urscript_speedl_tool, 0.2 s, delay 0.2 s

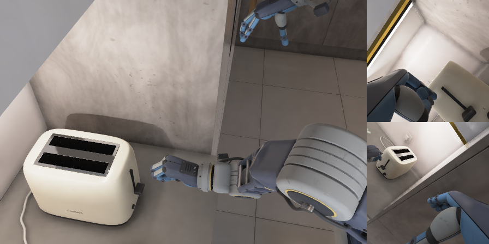R 201 453 728, 0 100 0, -98 0 19, 81, tips 13 -10 103, 18 89 104, 3 89 105, -11 90 102. L -58 684 492, -71 69 14, 68 72 -13, 0, tips 17 -37 67, 15 -40 104, 5 -37 63, -8 -33 55. Camera 1765, 1 71 70, 100 -1 0

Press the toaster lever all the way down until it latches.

speedl(in_tool([0.000, 0.000, 0.000, 0.00, 0.00, 0.00]), a=5) # right
rq_move(0) # right
set_thumb([0.000, 0.000, 0.000]) # right
set_index([0.000, 0.000, 0.000]) # right
set_middle([0.000, 0.000, 0.000]) # right
set_ring([0.000, 0.000, 0.000]) # right
speedl(in_tool([-0.021, 0.027, -0.137, 0.00, 0.00, 0.00]), a=5) # left
rq_move(255) # left
set_thumb([0.000, 0.000, 0.000]) # left
set_index([0.000, 0.000, 0.000]) # left
set_middle([0.000, 0.000, 0.000]) # left
set_ring([0.000, 0.000, 0.000]) # left
